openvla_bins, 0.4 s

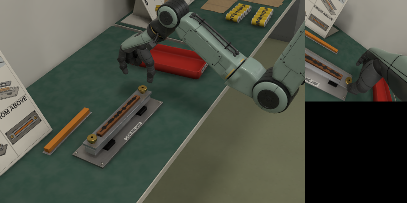R -48 -88 1371, 4 79 61, -83 -31 46, 49, tips 20 9 149, 20 102 150, 8 52 90, -13 49 80. Camera 1737, -4 -79 -61

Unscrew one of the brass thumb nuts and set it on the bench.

138 137 133 128 121 123 74 129 132 128 129 121 128 128 128 128 128 128 128
